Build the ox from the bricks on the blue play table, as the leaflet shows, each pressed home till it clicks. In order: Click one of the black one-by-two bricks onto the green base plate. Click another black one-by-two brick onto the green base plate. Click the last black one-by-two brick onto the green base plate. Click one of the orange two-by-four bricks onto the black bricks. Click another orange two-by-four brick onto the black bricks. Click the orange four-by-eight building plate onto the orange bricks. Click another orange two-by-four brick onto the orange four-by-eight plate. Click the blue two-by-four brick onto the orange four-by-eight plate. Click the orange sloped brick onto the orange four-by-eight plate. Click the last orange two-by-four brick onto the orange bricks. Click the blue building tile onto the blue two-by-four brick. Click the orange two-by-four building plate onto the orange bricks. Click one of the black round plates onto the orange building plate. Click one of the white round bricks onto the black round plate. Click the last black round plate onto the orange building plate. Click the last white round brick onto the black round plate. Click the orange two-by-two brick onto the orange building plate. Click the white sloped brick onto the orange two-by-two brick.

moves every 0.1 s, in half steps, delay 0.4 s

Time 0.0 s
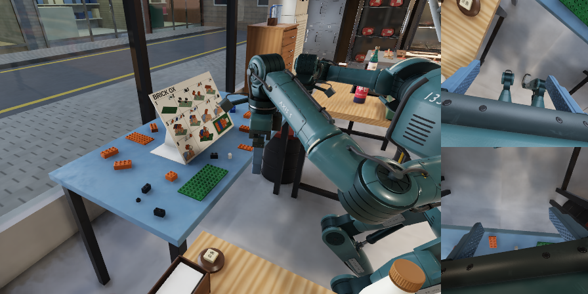C530 R567599452500600502480502402110e603567515 L524590388500600500523500597110e559566327

hold
R500496500 L500496500
R500488500e500488500 L500488500e500488500
R500476500e500474500 L500476500e500474500
R500464500e500462500 L500464500e500462500
R500454500e500456500 L500454500e500456500
R500444500e499450498 L500444500e500450503
R500444500e499450498 L500444500e500450503
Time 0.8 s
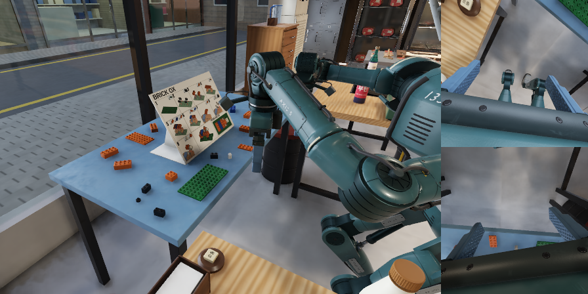C530 R567596452500600502480502402110e603565515 L524587388500600500523500597110e559564327

R500450500e500452500 L500450500e500452500
R500456500e500454500 L500456500e500454500
R500458500e500456500 L500456500e500456500
R500460500e500460500 L500460500e500460500
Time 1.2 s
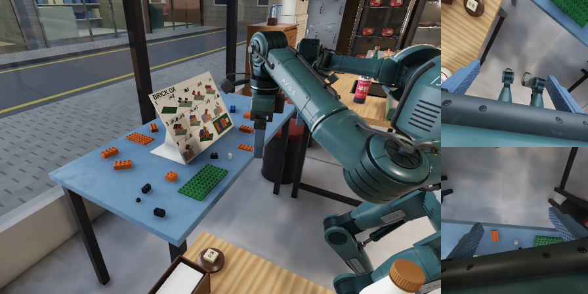C530 R567585452500600502480502402110e603555515 L524576388500600500523500597110e559554327

R500462500e500464500 L500462500e500462500
R500464500e500464500 L500464500e500464500
R500466500e500464500 L500466500e500464500
R500466500e500464500 L500468500e500466500
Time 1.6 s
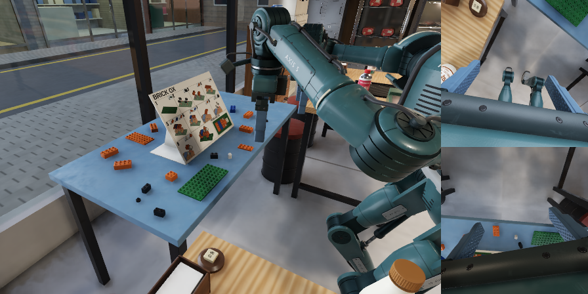C530 R567576452500600502480502402110e603545515 L524567388500600500523500597110e559544327

R500464500e500466500 L500464500e500466500
R500464500e500464500 L500464500e500464500
R500464500e500464500 L500464500e500462500
R500464500e500462500 L500464500e500462500
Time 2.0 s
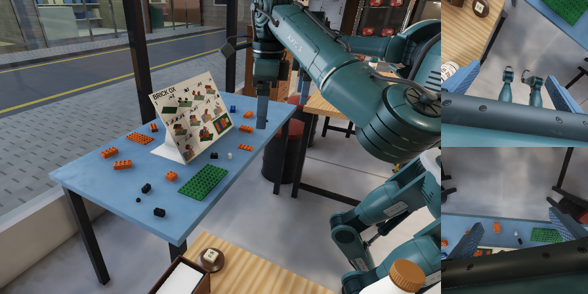C530 R567569452500600502480502402110e603540515 L524561388500600500523500597110e559539327

R500464500e500464500 L500464500e500464500
R500470500e500468500 L500468500e502468499
R500480500e501474502 L500480500e502474499
R500492500
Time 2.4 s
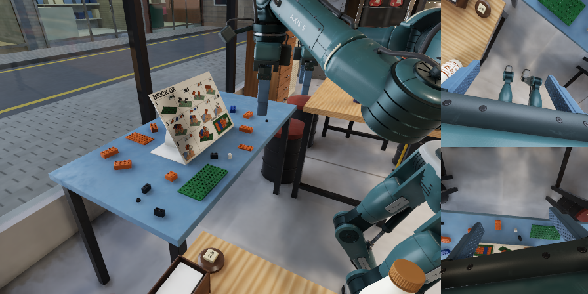C530 R567561452500600502480502402110e603530515 L524552388500600500523500597110e559529327

hold
hold
hold
hold
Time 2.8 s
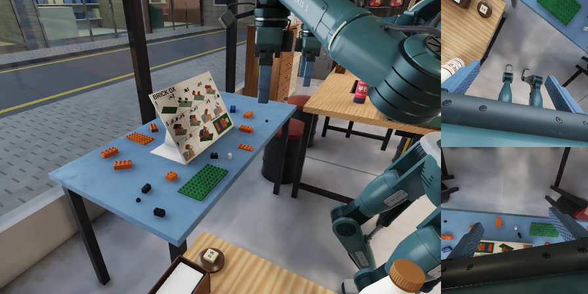C530 R567556452500600502480502402110e603525515 L524547388500600500523500597110e559524327

L500498500 B501500501
B506497508
B515494520
B526490533
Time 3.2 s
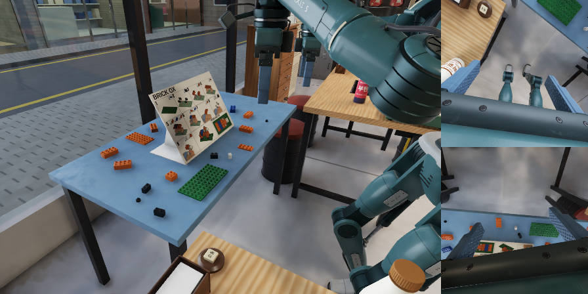C530 R567556452500600502480502402110e603525515 L524548388500600500523500597110e559524327

B536487544
B544485554
B551483563
B557481571
